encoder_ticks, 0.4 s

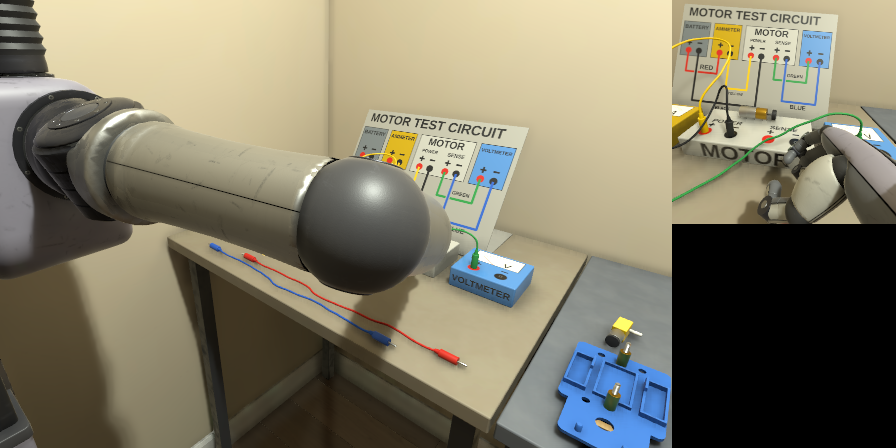R joints 111 87 45 112 78 12 -119, 497 -246 68, 21 66 -72, 96 -28 2, 13, tips 14 21 90, 14 57 91, 6 37 62, -8 34 55. Torso joints 733. Base. Camera -87 -581 404, 71 58 -39, 64 -77 1
3316,3032,2559,3322,2938,2185,697,13,14,21,90,14,57,91,6,37,62,-8,34,55,733,0,0,2048

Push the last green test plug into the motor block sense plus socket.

3310,2922,2558,3384,3065,2216,503,14,15,21,90,14,58,91,6,37,62,-8,34,56,733,0,0,2048
